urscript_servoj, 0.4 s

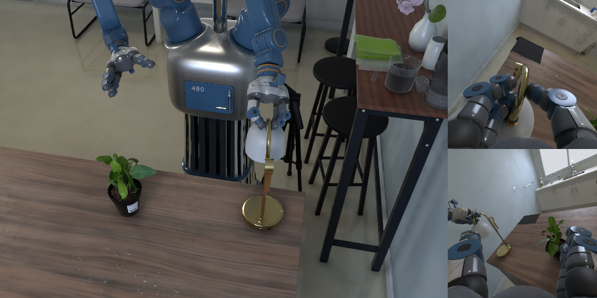R joints 26 28 -1 144 122 71 -74, 454 -169 1237, 85 52 -7, 45 -78 -43, 115, tips 0 -72 116, 15 70 117, -15 70 117. L joints -45 43 -65 116 144 22 -19, 596 251 1243, 80 11 -59, 35 -88 31, 7, tips 0 15 114, 16 -17 115, -15 -13 115. Torso joints 380. Camera 1478 321 1942, -73 -15 -67, -20 98 0
servoj([0.4584, 0.4809, -0.0149, 2.5094, 2.1299, 1.2464, -1.2906]) # right
rq_move(0) # right
set_thumb([0.000, -0.072, 0.116]) # right
set_index([0.015, 0.070, 0.117]) # right
set_middle([-0.015, 0.070, 0.117]) # right
servoj([-0.7829, 0.7471, -1.1337, 2.0300, 2.5085, 0.3822, -0.3393]) # left
rq_move(238) # left
set_thumb([0.000, 0.015, 0.114]) # left
set_index([0.016, -0.017, 0.115]) # left
set_middle([-0.015, -0.013, 0.115]) # left
set_torso([0.380])

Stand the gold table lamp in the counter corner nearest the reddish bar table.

servoj([0.4585, 0.4802, -0.0150, 2.5107, 2.1299, 1.2470, -1.2913]) # right
servoj([-0.9980, 0.6097, -1.2860, 2.1583, 2.4894, 0.3129, -0.3842]) # left
rq_move(92) # left
set_thumb([0.000, 0.048, 0.116]) # left
set_index([0.015, -0.051, 0.118]) # left
set_middle([-0.016, -0.051, 0.116]) # left
